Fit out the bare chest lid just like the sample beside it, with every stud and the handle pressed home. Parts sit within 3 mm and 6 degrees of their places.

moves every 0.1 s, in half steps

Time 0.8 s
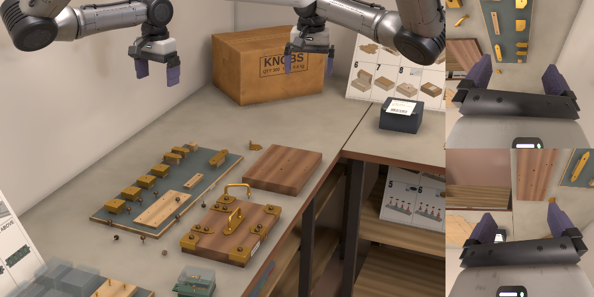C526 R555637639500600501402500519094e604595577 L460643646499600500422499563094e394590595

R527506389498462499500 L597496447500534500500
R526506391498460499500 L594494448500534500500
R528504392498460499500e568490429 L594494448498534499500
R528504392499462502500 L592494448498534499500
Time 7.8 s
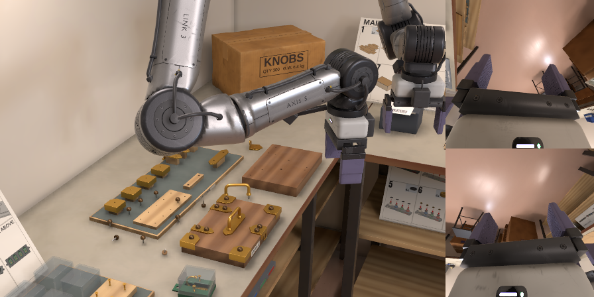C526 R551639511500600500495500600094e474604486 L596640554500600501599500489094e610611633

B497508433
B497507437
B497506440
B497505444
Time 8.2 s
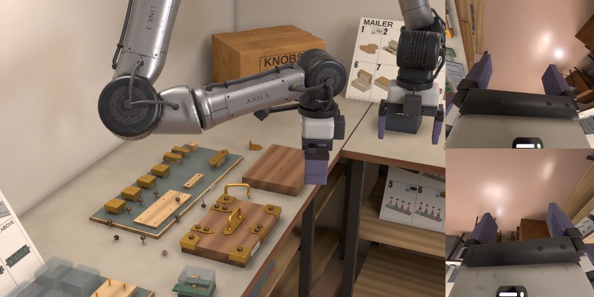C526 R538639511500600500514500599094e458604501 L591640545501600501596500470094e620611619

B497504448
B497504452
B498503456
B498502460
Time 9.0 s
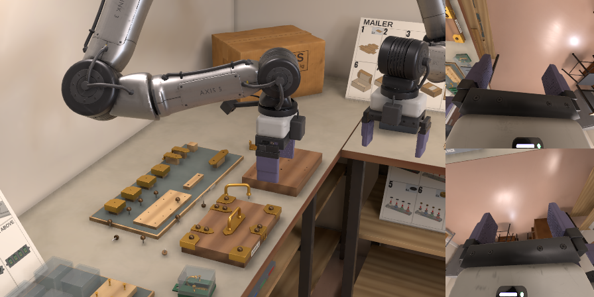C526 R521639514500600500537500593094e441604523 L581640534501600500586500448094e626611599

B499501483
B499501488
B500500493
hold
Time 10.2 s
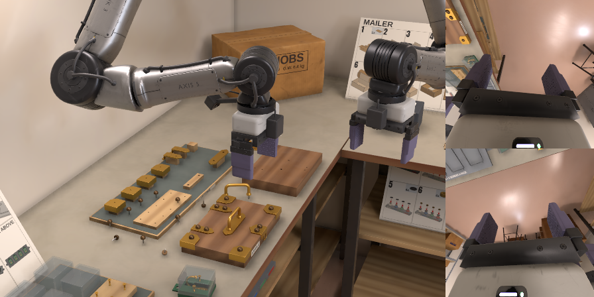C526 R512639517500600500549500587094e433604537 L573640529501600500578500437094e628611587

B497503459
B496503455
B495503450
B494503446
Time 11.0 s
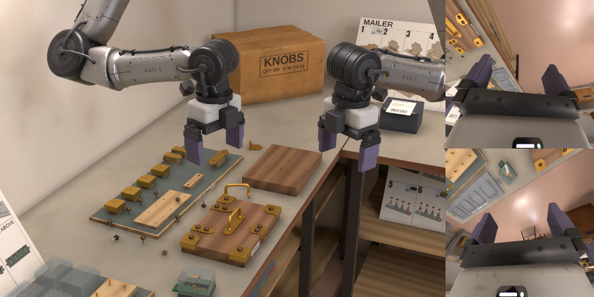C526 R493639531500600500574500567094e424604575 L555640523501600500554500416094e624611562

B489503429
B488503426
B488503423
B487502420
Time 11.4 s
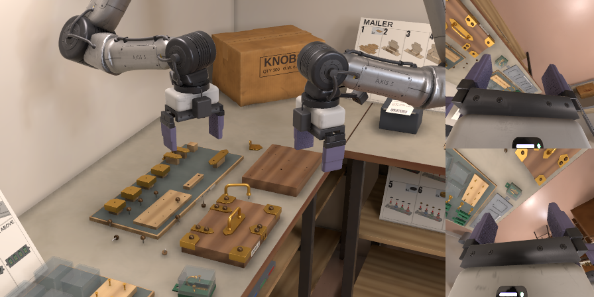C526 R482639546500600500587500550094e425604603 L541640525501600500535500406094e617611547

B486501419
B485501417
B485500415
B484498414
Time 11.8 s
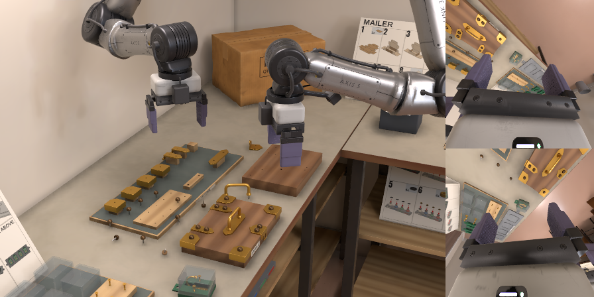C526 R473639566500600500596500527094e431604636 L525640531501600500511500401094e605611534

B484497413
B484496412
B484496411
B484495411
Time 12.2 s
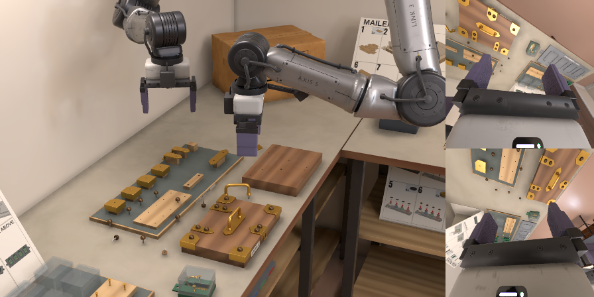C526 R468639591500600500600500501094e446604668 L509640543501600500485500401094e587611526

B485493411
B486492412
B486491412
B487491413
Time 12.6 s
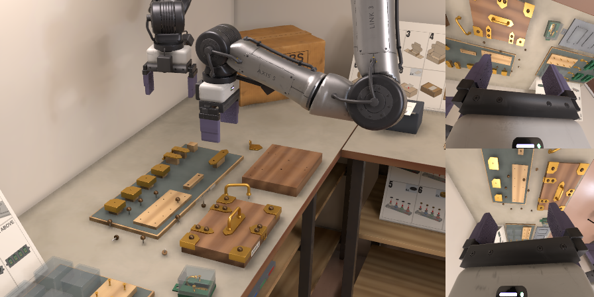C526 R468639616500600500597500475094e467604697 L495640560500600499460500409094e566611523

B488491414
B490490416
B491490418
B491490420
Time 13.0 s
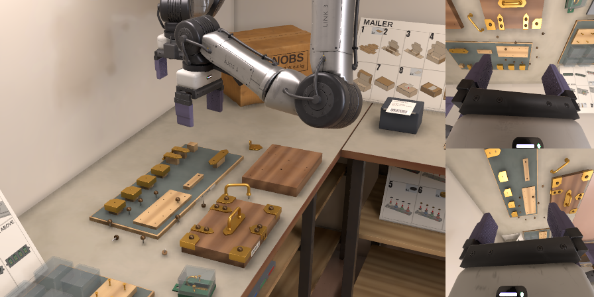C526 R473639641500600500587500452094e492604719 L485640580500600499438500422094e544611526

B493490422
B494490424
B495491427
B495492430
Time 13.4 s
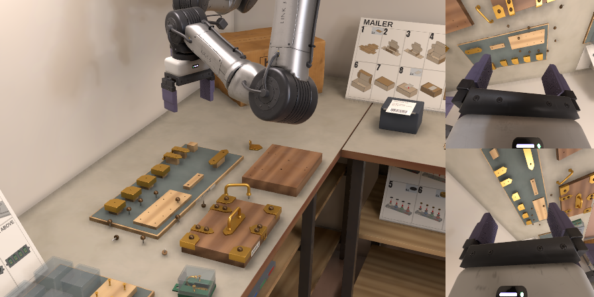C526 R481639661500600500574500433094e517604734 L479640599500600499422500438094e524611533

B496493433
B498493437
B499493440
B498494444
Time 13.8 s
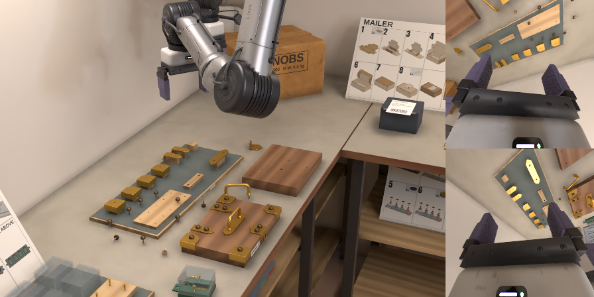C526 R490639677500600500560500420094e539604741 L476640615500600499411500453094e508611542

B498495448
B499496452
B500496456
B500496461
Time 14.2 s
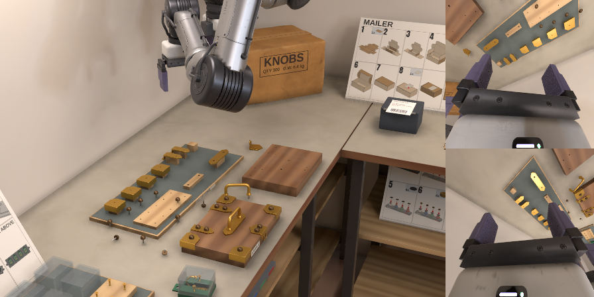C526 R498639686500600500548500412094e556604743 L475640628500600499406500467094e496611551

B500497466
B500498470
B500499475
B500499480
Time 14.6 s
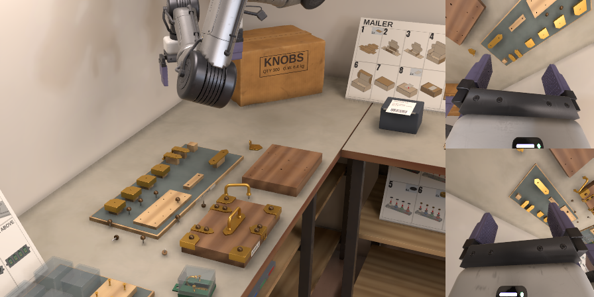C526 R504639692500600500540500408094e567604743 L476640636500600499403500476094e490611557

B500499484
B500499489
B500499494
hold
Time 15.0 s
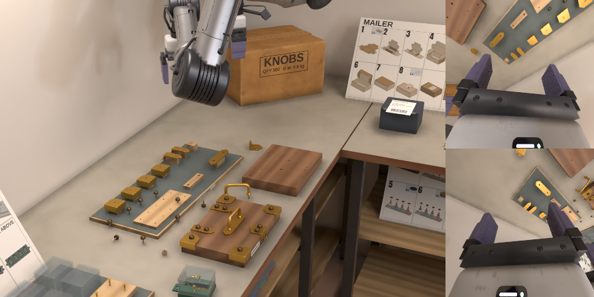C526 R506639694500600500536500407094e571604742 L476640639500600499402500479094e487611560

hold
hold
R500504500 L500504500
R500514500e500514500 L500514500e500514500
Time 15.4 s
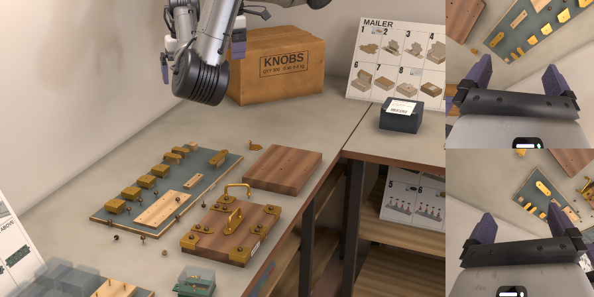C526 R506640694500600500537500407094e571604742 L476640639500600500402500479094e487611560

R500528500e500530500 L500528500e500530500
R500542500e500542500 L500542500e500542500
R500552500e502544499 L500552500e502544499
R500552500e502544499 L500552500e502544499
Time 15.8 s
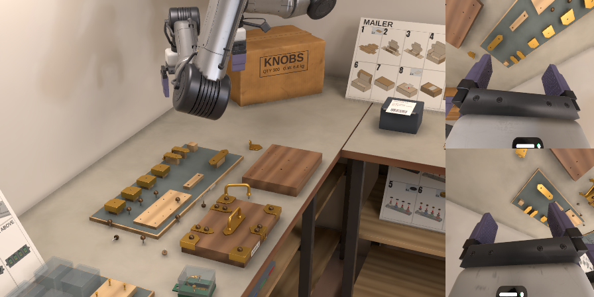C526 R506650694500600500537500407094e571611742 L476650639500600499402500479094e488619560

R501546498e500542500 L501546498e501542498
R500542500e500542500 L500542500e498542499
R500542500e500542500 L500542500e500542500
R500540500e500542500 L500540500e499542502
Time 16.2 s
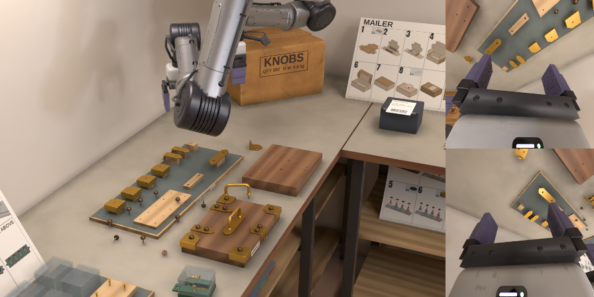C526 R506659694500600500537500407094e571621742 L476659639500600499402500479094e488628559

R500540500e500542500 L500540500e500542500
R500540500e500542500 L500540500e499542502
R500538500e499542502 L500538500e499542502
R500528500e497540503 L500528500e497542503
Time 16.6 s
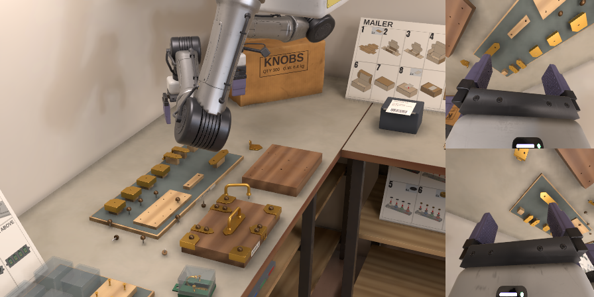C526 R506667694500600500536500407094e571629742 L476668639500600499402500479094e488637559

hold
R499502502 L499502502
hold
hold
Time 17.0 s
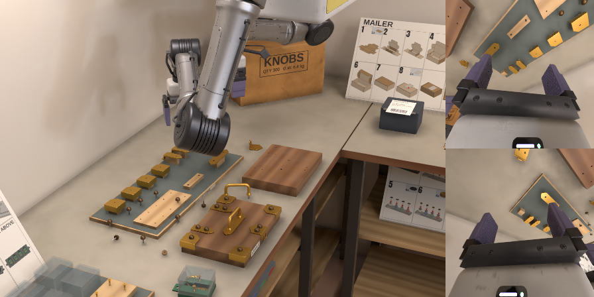C526 R506668694500600500536500407094e571632742 L476668639500600499402500479094e487640560

hold
R495506497500490500460 L499504487
R487512495500478500460 L497508470
R474520487500458500460 L494514445
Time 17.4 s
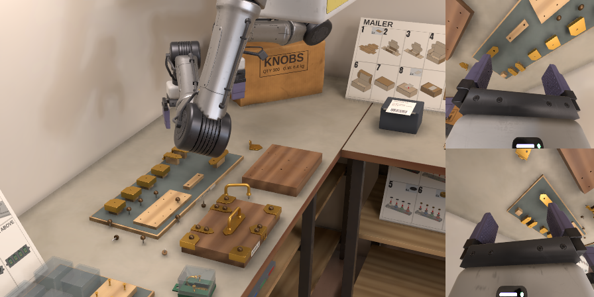C526 R504670693500600500547500412088e569632743 L476669635500600499402500479094e488639557

R465526483500442500460 L491522425
R462530480500432500460 L489526408
R460532477500428500460 L491524400
R460534479500428500466 L491524399
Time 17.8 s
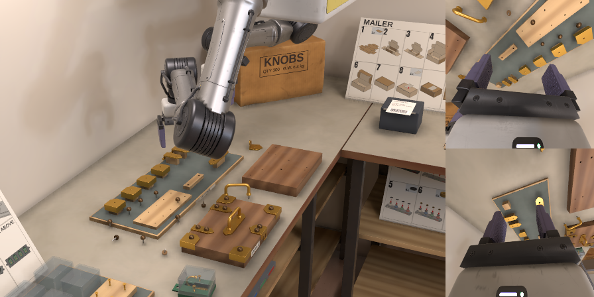C526 R496677689500600501584500446052e558631743 L474675615500600499402500479094e489630538

R458534479500428500500 L491528400
R458534479500428500500 L491528409
R458534479500428500500 L491524417
R459534481498428499500 L494518436
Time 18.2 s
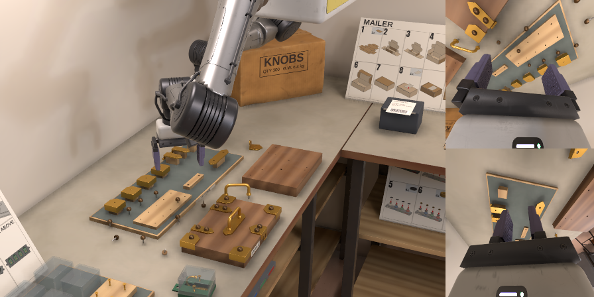C526 R487684684500600501600500496032e545628742 L472680596500600499402500479094e490616521

R459532483498428499500 L496512460
R459532483500428500500 L498506483
R458534481499428502500
R458534479499426502500
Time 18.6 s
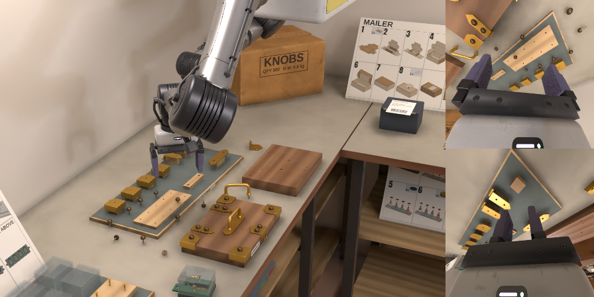C526 R478691680500600500588500548032e533625739 L471681593500600499402500479094e489611517

R459534481500426500500
R461532482500430500500 L500500500
R464528480500436500500
R475522485500452500500
